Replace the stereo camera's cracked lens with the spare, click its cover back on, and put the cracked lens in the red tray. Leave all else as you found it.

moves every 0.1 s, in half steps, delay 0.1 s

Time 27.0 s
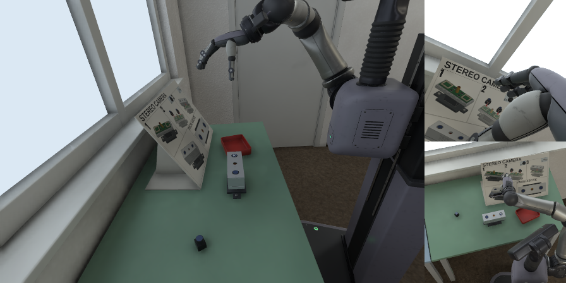C530 R499528391460591485417471548081t513490603i518589604m503590605r489590602e578507448

hold
B497501506
B488504520
R502498496 B477507538
B468510552
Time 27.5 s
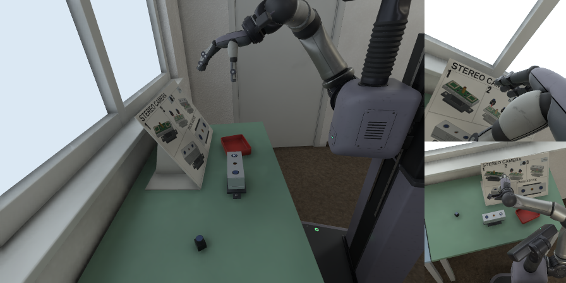C530 R501528385461591484415472545081t513490603i518589604m503590605r489590602e578507446

R507496493 B465511558
B468510554
B476507542
B487504523
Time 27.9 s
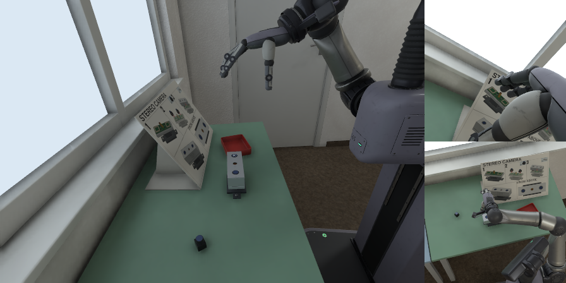C530 R517528357464590478409471531081t513490603i518589604m503590605r489590602e582507431

hold
hold
hold
hold
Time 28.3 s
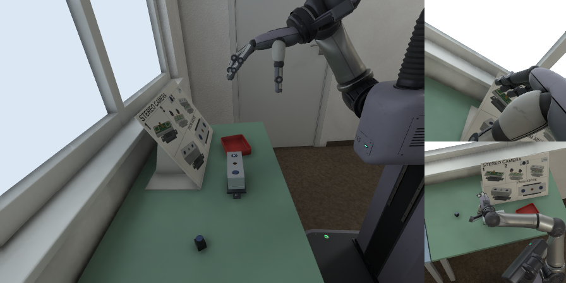C530 R518528354464591477409471529081t513490603i518589604m503590605r489590602e583507428

hold
hold
hold
R496524515496496498500t500504501i500495501m500495500r500495500
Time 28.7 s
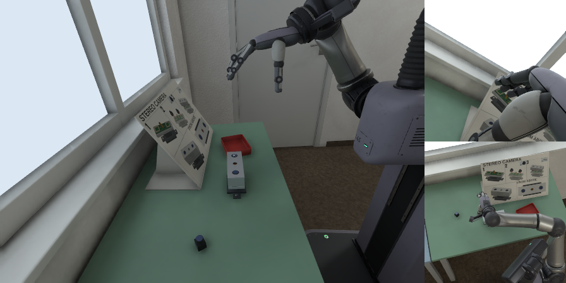C530 R518528354464591477409471529081t513490603i518589604m503590605r489590602e583507428

R491548530491492494500t500507501i500492501m500498500r500494500
R484578549484488491500t500513503i500493502m500496501r500494500
R482594560481486489500t500504500i500497500m500497500r500498500
R480604564479486487500t500504500i500497500m500495500r500495500
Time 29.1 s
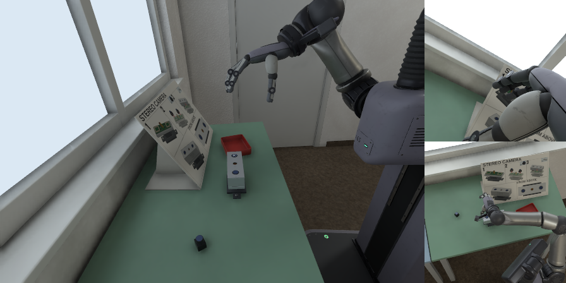C530 R517537359469590470406476526073t513498605i518582606m503586606r490584602e581510435

R481608565479484487500t500500499i500498499
R481608565479484487500i500498500m500496500
R479608567479484487500t500510501i500495501m500497500
R480608568478484486500t501527499i500486501m500492500
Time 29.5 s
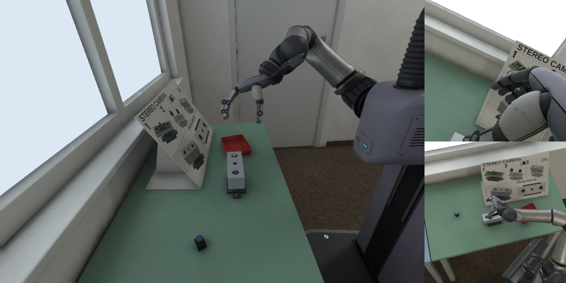C530 R513558372480587455403487518066t513501605i518578606m503581605r490580602e578523456

R479606569479484487500t500504500i500499500m500499500
R479600569479486487500t500492499i500504499m500499500
R479594567481486489500m500502500
R484580549484488491500i500504499
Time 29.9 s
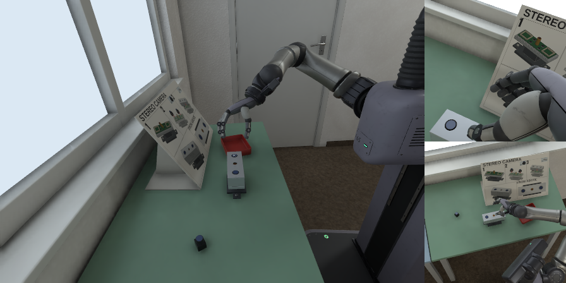C530 R509576384492581442401497510061t513504605i518577606m503578605r490580602e579537469

R491564530488492493500
R496538512
R499518503t500499500
R500504500500498500500
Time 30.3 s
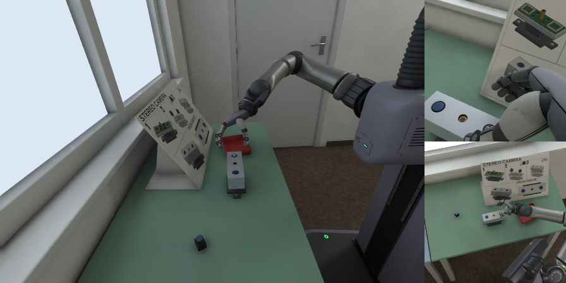C530 R508584388496578438400500506065t513501605i518578605m503578605r490580602e580543472

hold
R501498497500500500500
R501498497
hold
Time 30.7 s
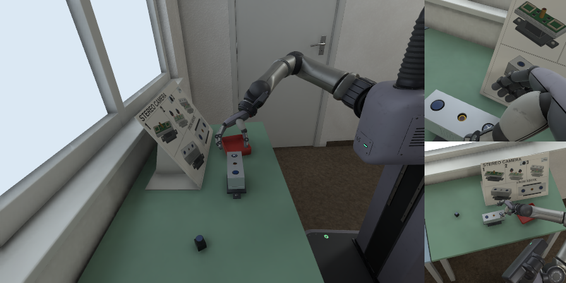C530 R508584388496578438400500506066t513500605i518578605m503578605r490580602e580543472

R501500494t500503500i500498500m500498500r500497500
R502512477t500507501i500495501
R504526459500498500500t500502500i500498500e472510480
R505542446t500508500i500495500m500497499e463516474
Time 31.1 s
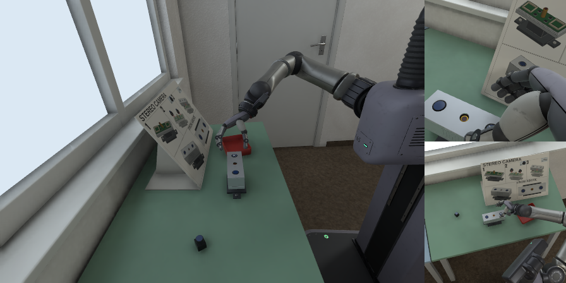C530 R508585386496578438400500506060t513504605i518576606m503577605r490577602e580543472

R503548447500498500500t500497500i500501500m500500499e463520474
R503548462t500498500m500499500
R503544479m500501501
R502528492
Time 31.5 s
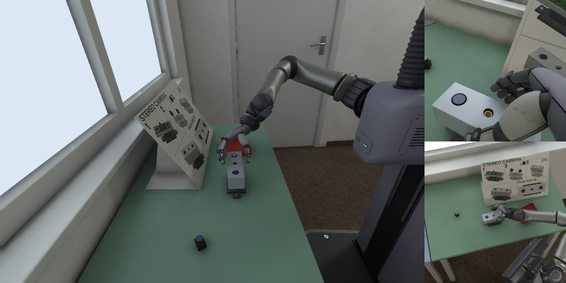C530 R509594378497578438400500505060t513503605i518575606m503576605r490577602e574546467

R502514496
hold
hold
hold
hold
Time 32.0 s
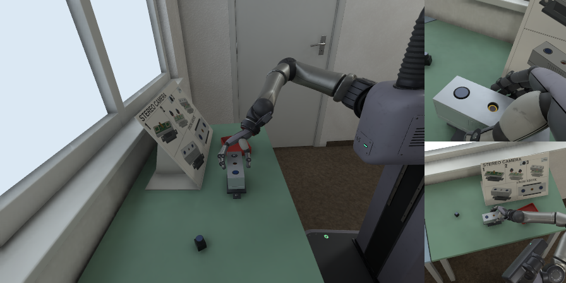C530 R509596378497578438400500505061t513503605i518576606m503576606r490577602e572548467

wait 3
Rt500502500i500497500m500495500r500495500
hold
Rr500495500
Rt500503500i500497500m500495500r500495500
Ri500497500m500495500r500495500
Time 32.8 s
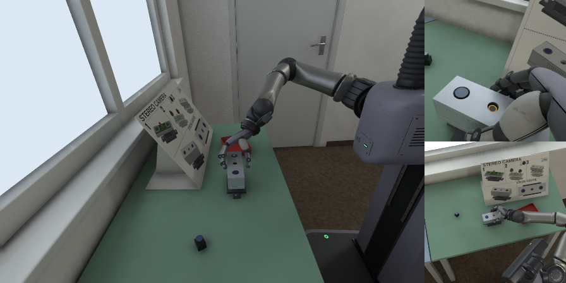C530 R509596378497578438400500505056t513504605i518573606m503572606r490572602e572548467

Ri500497500m500498500r500499500
Rt500503500i500496500m500500499r500501500
hold
Ri500501500
Rt500503500
hold
Rt500503499i500501499
Rt500503499
Rt500504500i500501500
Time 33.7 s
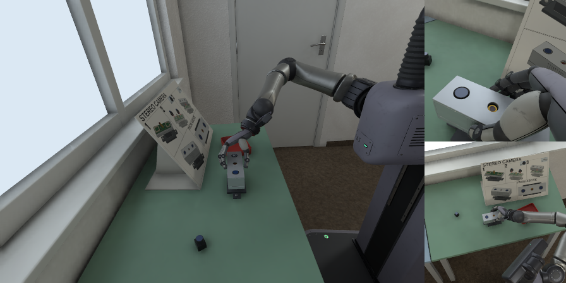C530 R509596378497578438400500505048t513511605i518572605m503571605r490571602e572548467

Rt500504500
Rt500499500i500499500m500500501
Rt501514498i500490500m500495500r500498500
Rt502529492i499481498m500490499r500496500
Rt504540485i499475496m500486497r500493499
hold
R501492497t504540483i500475494m500485496r500493499
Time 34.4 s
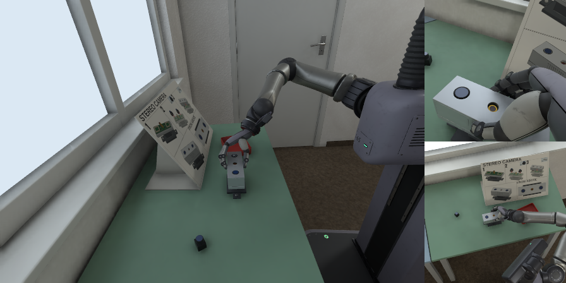C530 R509596378497578438400500505042t513515604i517569605m503570605r489570602e572548467

R502482499
R501464497
R502440499
R516434499
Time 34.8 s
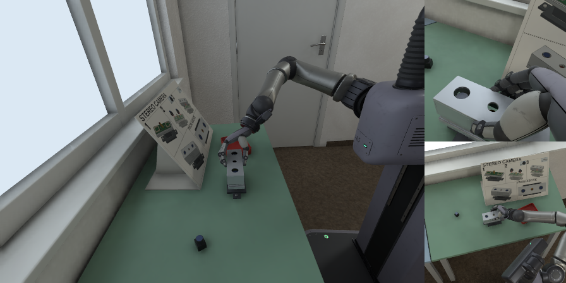C530 R509593378497578438400500505042t513515604i518569605m503569605r489569602e573546467

R536434496
R566448495
R595468492e538488528
R610504492e533504531
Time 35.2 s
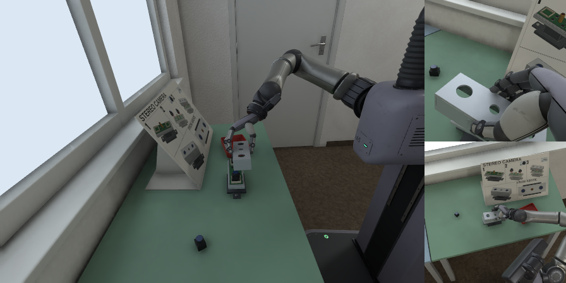C530 R516583377497578438400500505042t513515605i518569605m503569605r489569602e577540468

R605540492e520520527
R580574495e504536521
R547598495e487552509
R519604497e478558503
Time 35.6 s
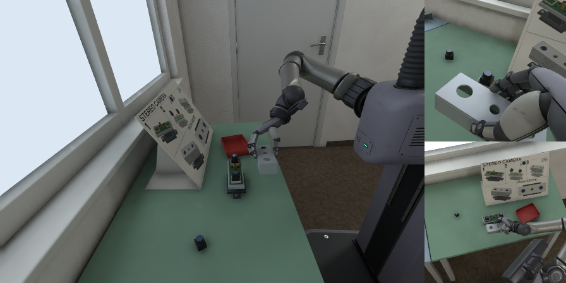C530 R533590376497578438400500505042t513515604i518569605m503569605r489569602e581543473

R507592496e477554498
R503570498e482544495
R502550499e489534498
R502532499
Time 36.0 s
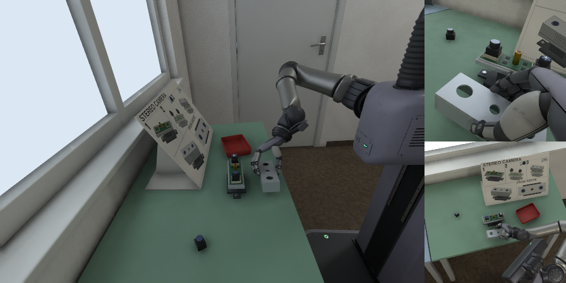C530 R534605376497578438400500505042t513515605i518569605m503569605r489569602e577552473

hold
hold
hold
R500502500t502532489i499481496m501490498r501496500
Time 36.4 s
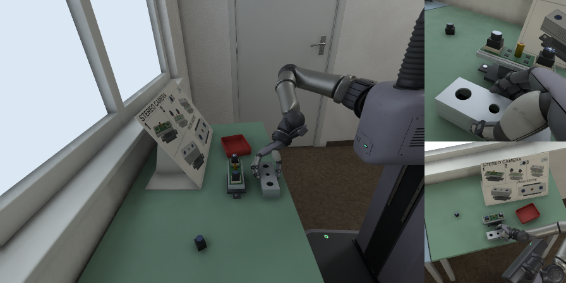C530 R534608376497578438400500505042t513515605i518569605m503569605r489569602e576555473

Rt500511498i500493500m500497500r500498500
Rt500499500i500501500m500501500r500501500
Rt500498500i500503500m500502500r500502500
Rt500498500i500504500m500503500r500504500
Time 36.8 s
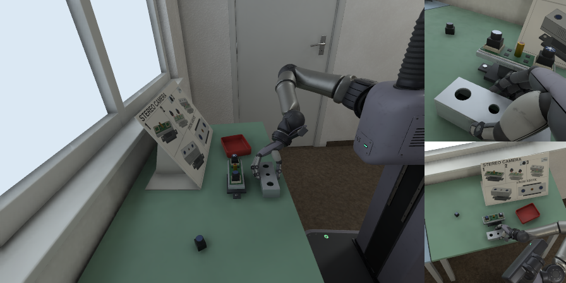C530 R534608376497578438400500505045t513512605i518570605m503570605r489569602e577555473

Rt500497500i500504500m500504500r500505500
R501498497t500485499i500511500m500512500r500511500
Rt500488500i500508500m500509501r500508500
Rt500492500i500503500m500504501r500503500
